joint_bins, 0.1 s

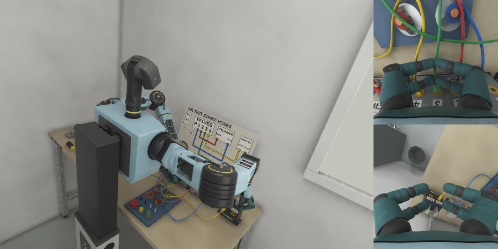R joints 57 122 -67 132 -81 75 73, 269 -450 221, 0 0 -100, -50 87 0, 22, tips 19 -19 109, 19 19 109, -19 19 109, -19 -19 109. L joints 102 -4 -133 103 90 -45 10, 338 -27 45, 5 -1 -100, 6 100 0, 0, tips 19 5 109, 19 -7 110, -19 -6 109, -19 6 109. Torso joints 831. Base. Camera -439 -681 856, 72 57 -39, 66 -73 15

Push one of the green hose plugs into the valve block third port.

128 128 128 128 128 128 128 51 128 128 128 128 128 128 128 128 128 128 128 128 128 128 128 127 129 128 126 1 128 128 128 128 128 128 128 128 128 128 128 128 128 128 128 128
